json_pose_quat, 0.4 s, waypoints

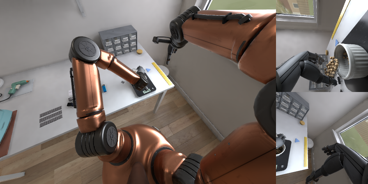R 500 11 330, 0 0 -100, 100 0 0, 81, tips 13 -10 103, 18 89 104, 3 90 105, -11 90 102. L 526 199 104, 34 57 -75, -94 18 -29, 59, tips 16 1 106, 18 -71 106, 4 -71 106, -11 -68 102. Camera 45 24 652, 50 18 -85, 34 -94 0
{"right": {"position": [0.500, 0.011, 0.330], "rotation": [0.000, -0.707, -0.707, 0.000], "gripper": 0.081, "thumb": [0.013, -0.010, 0.103], "index": [0.018, 0.089, 0.104], "middle": [0.003, 0.090, 0.105], "ring": [-0.011, 0.090, 0.102]}, "left": {"position": [0.526, 0.199, 0.104], "rotation": [0.341, -0.633, 0.688, 0.100], "gripper": 0.059, "thumb": [0.016, 0.001, 0.106], "index": [0.018, -0.071, 0.106], "middle": [0.004, -0.071, 0.106], "ring": [-0.011, -0.068, 0.102]}}

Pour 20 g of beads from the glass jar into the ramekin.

{"right": {"position": [0.499, 0.011, 0.330]}, "left": {"position": [0.525, 0.195, 0.107], "rotation": [0.377, -0.616, 0.680, 0.129], "gripper": 0.045, "thumb": [0.014, -0.030, 0.104], "index": [0.017, -0.058, 0.105], "middle": [0.004, -0.056, 0.103], "ring": [-0.010, -0.064, 0.102]}}
